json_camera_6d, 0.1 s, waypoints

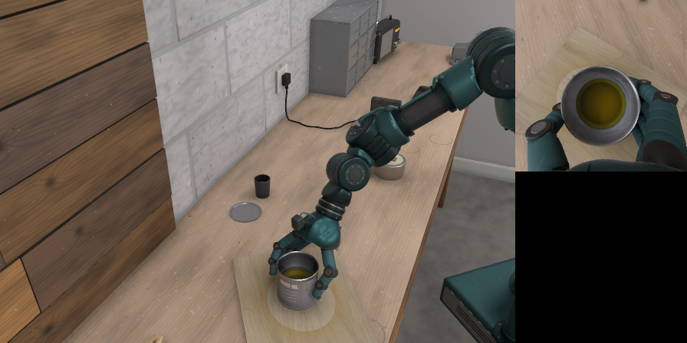R 87 225 1043, -40 91 8, -70 -36 61, 85, tips 0 -53 144, 35 42 147, 12 50 146, -12 50 146, -35 42 146. Camera 799, -3 -85 -53
{"arm": {"position": [0.087, 0.225, 1.043], "rotation": [-0.588, -0.195, -0.785, -0.700, -0.363, 0.615], "gripper": 0.085, "thumb": [0.000, -0.053, 0.144], "index": [0.035, 0.042, 0.147], "middle": [0.012, 0.050, 0.146], "ring": [-0.012, 0.050, 0.146], "little": [-0.035, 0.042, 0.146]}}

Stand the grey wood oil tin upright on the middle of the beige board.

{"arm": {"position": [0.087, 0.225, 1.043], "rotation": [-0.584, -0.203, -0.786, -0.700, -0.364, 0.615], "gripper": 0.102, "thumb": [0.000, -0.063, 0.144], "index": [0.035, 0.060, 0.146], "middle": [0.012, 0.060, 0.146], "ring": [-0.012, 0.060, 0.146], "little": [-0.035, 0.059, 0.146]}}
